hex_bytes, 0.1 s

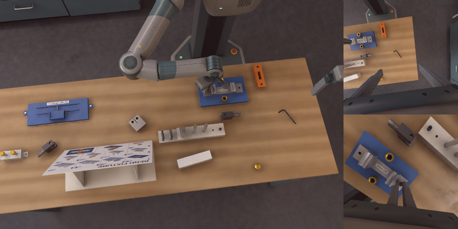R 174 1363 588, 0 100 1, -80 0 -59, 12. L 609 1037 450, 0 100 0, 99 0 12, 128. Base. Camera 1413, 0 95 32, 100 0 0

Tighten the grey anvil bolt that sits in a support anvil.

8007FF7F38017F1AC0FFB800800800800800800000800800800
